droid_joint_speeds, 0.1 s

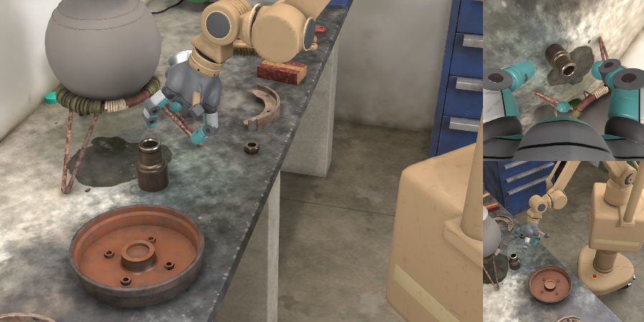R joints -36 43 146 8 64 0, 521 397 173, 27 36 -89, 76 48 43, 79, tips 0 -50 119, 43 25 119, -43 25 119. Torso joints 105. Camera -555 849 838, 74 -40 -55, -48 -87 -1

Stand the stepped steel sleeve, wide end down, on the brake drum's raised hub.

[-0.06, 0.34, -0.12, -0.38, 0.11, 0.00, 0.40, 0.000, 0.000, 0.000, 0.000, 0.000, 0.000, 0.000, 0.000, 0.000, 0.000]
